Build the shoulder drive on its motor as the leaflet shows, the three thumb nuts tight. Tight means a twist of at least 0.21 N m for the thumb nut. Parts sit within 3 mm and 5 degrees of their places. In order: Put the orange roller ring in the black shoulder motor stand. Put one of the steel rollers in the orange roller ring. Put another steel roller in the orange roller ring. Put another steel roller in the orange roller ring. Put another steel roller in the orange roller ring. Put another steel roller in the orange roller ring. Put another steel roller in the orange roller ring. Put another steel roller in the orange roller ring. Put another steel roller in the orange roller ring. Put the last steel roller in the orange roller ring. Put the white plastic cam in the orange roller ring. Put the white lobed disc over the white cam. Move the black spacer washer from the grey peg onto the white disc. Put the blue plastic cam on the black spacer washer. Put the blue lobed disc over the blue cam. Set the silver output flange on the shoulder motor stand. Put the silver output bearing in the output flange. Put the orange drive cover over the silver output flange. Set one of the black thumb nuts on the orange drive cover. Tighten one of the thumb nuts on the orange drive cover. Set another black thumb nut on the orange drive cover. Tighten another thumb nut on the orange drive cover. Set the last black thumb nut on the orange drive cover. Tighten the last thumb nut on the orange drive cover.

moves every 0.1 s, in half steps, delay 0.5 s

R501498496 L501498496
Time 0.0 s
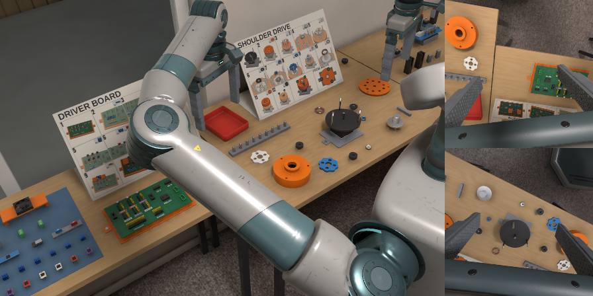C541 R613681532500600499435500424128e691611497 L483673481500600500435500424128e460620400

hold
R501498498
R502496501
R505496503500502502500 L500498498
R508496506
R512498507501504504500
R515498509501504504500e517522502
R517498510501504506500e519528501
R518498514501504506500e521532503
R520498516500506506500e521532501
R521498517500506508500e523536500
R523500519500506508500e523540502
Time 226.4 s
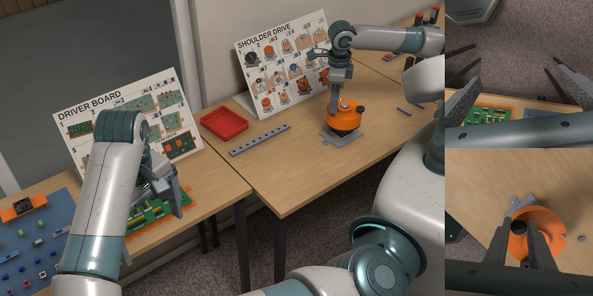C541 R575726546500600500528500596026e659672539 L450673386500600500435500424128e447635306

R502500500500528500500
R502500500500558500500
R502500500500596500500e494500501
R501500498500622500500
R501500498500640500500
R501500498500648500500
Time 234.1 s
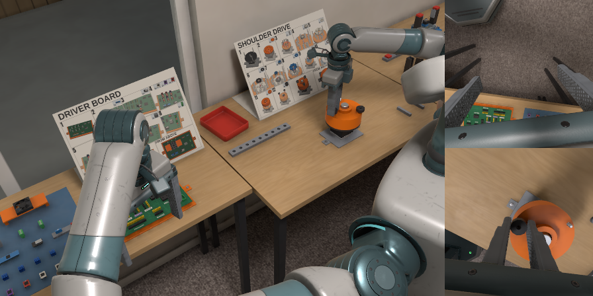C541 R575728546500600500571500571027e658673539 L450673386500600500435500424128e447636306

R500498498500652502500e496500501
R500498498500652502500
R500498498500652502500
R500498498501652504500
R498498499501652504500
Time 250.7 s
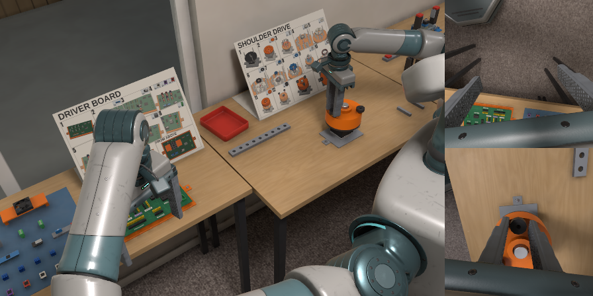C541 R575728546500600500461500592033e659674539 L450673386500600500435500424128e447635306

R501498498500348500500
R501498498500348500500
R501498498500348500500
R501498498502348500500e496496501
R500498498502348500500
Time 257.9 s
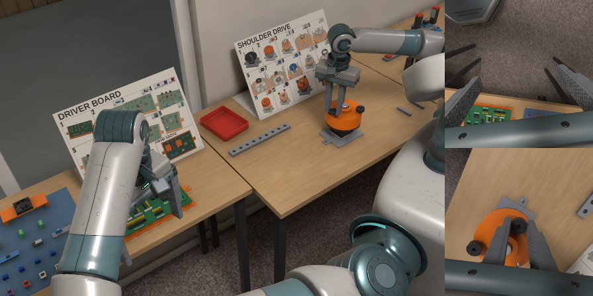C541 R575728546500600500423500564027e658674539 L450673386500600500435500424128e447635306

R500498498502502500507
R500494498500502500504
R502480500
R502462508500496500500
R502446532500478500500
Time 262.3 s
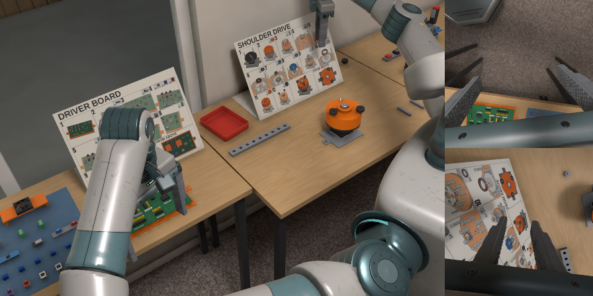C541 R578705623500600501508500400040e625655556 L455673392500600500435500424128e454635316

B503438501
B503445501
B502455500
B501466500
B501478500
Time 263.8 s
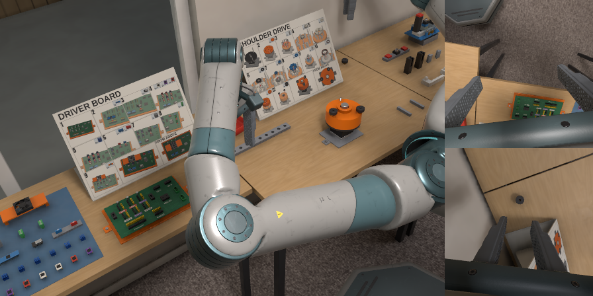C541 R612706669500600500508500400040e658655599 L491673437500600500436500424128e488635358

R505526495500450500500
R507540494500420500500
R505546495500398500500
R504548493500386500500
R504548493500382500500
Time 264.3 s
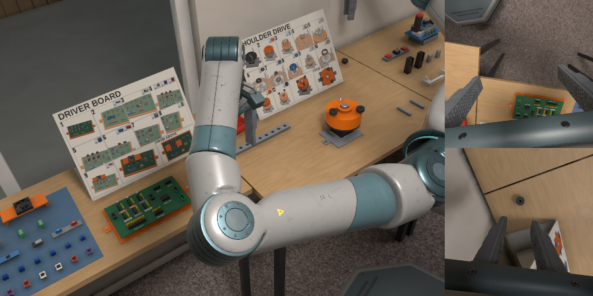C541 R613706670500600500508500400040e658655600 L491673438500600500435500424128e488635358

R504546493500394500500
R507542494500412500500e511516501
R505528495500442500500
hold
hold
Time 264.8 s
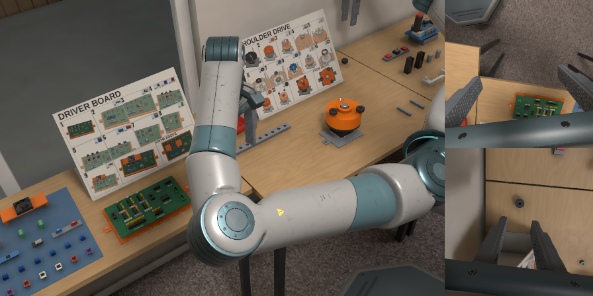C541 R614714669500600500562500422040e662660600 L491673438500600500435500424128e488635358

hold
hold
hold
R501518498
R501542498
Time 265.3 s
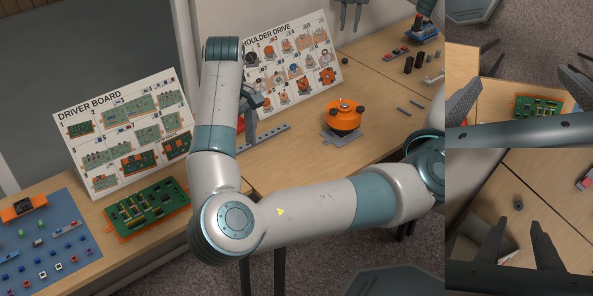C541 R614721669500600500591500459040e664662600 L491673438500600500435500424128e488635358

R500578498
R500606500500502500500
R500626500
R500634500
R501620498500502502500
R501600498
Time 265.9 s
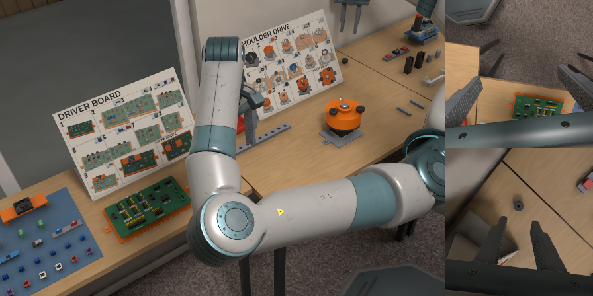C541 R614725669500600500591500459040e664665600 L491673438500600500435500424128e488635358

R501570498502502501500
R501546498
R501524498
hold
hold
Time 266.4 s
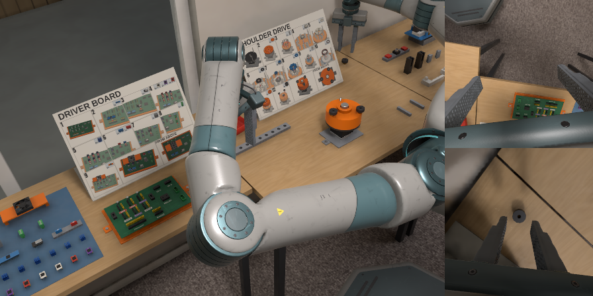C541 R614749669500600500591500458040e662676599 L491673438500600500435500424128e488635358

hold
R501498498500500500460
hold
hold
hold
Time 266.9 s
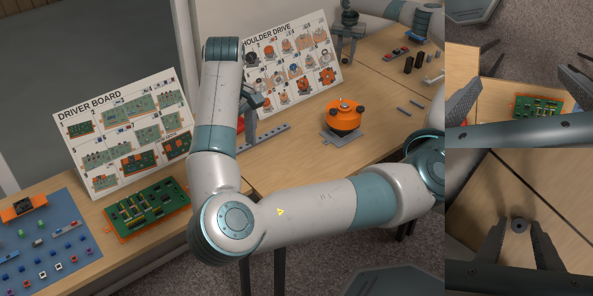C541 R614757669500600500591500458040e662679598 L491673438500600500435500424128e488635358

R500498498
hold
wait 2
R501478498e499486502
R501452498e500474506
R501410498e506456507
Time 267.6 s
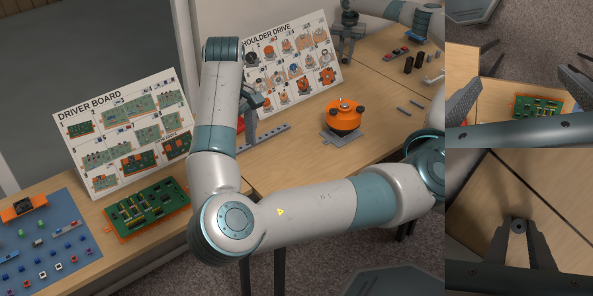C541 R614757669500600500591500458026e662679598 L491673438500600500435500424128e488635358

R501376496e506444507
R503352495
R502348493
R503366479500494500500
R504394458500486498500
R506434424500472498500
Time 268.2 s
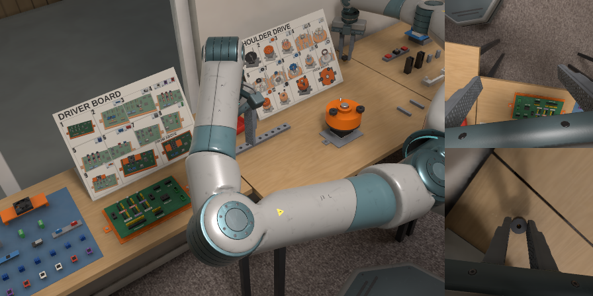C541 R614749669500600501591500458026e664674599 L491673438500600500435500424128e488635358

R504462394500456500500
R505486365498438500500
R504496344498422500500e597502482 Le499498504
R495502334496406499500e580502482
R480502332496396499500e556502486
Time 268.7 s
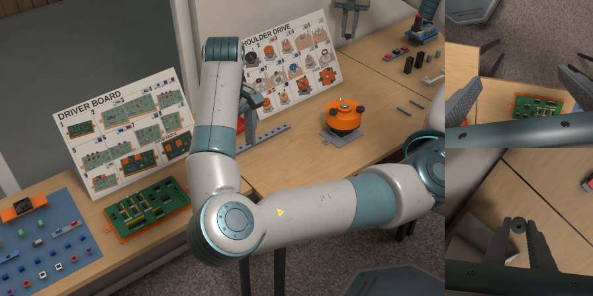C541 R614724666500600501592500461026e670664599 L491673438500600500435500424128e488635358

R462504332495388497500e523502494
R448504336495382497500
R439504338498380499500
R435504339498378499500
R435504339498380499500
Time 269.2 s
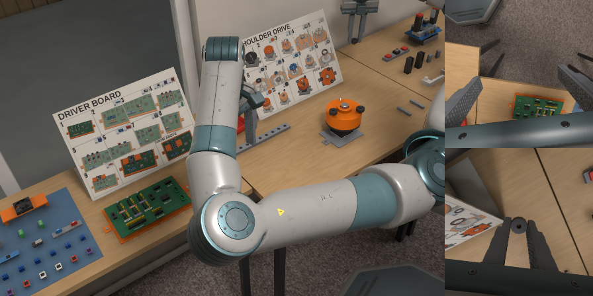C541 R614721639500600502600500507026e689665596 L491673438500600500435500424128e488635358

R435504339498384499500
R435504339498390499500e423504515
R435504339498396499500e413504516
R439504348498410499500e404504514
R444506359496424499500e402508510
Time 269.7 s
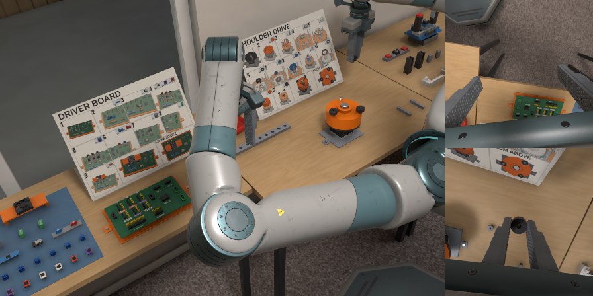C541 R604721608500600502565498576026e686666597 L491673438500600500435500424128e488635358

R455510388498444499500
R467514418498462500500
R482514451498478500500
R492510475
hold
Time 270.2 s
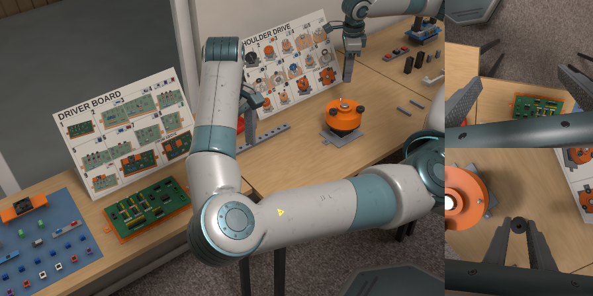C541 R591722578500600502501498600026e670667599 L491673438500600500435500424128e488636359

hold
hold
hold
hold
hold
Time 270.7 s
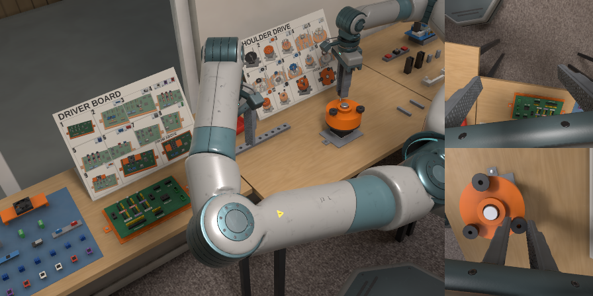C541 R586725565500600501479499598026e662668600 L491673438500600500435500424128e488636359

R502498501
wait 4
R502500501
hold
R503504503
R502506501
R502510501
R502512500
R502512500
R501512498
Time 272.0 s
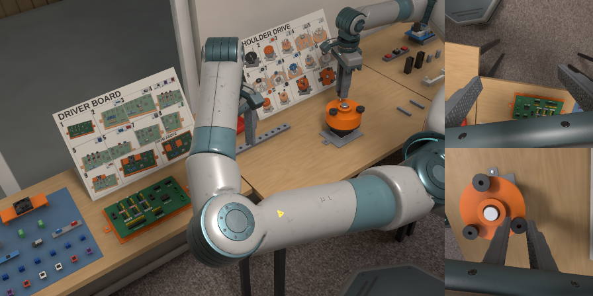C541 R586725566500600500479500598026e662668600 L491673438500600500435500424128e488636359

hold
hold
hold
R502498500
hold
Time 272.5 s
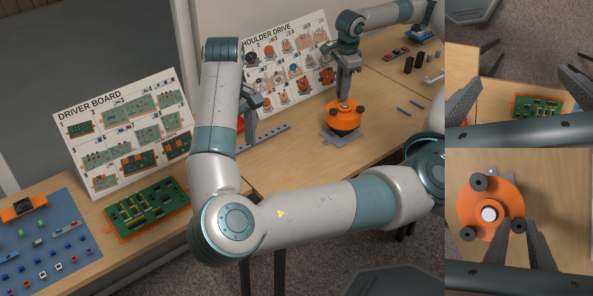C541 R586728566500600501479499598027e663670600 L491673438500600500435500424128e488636359

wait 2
R502500500500528500500
R504502499500558500500
R504504499500596502500
R504504499500622502500
R504504499500640502500
R502504500499648502500e500498500
R502504500499652502500
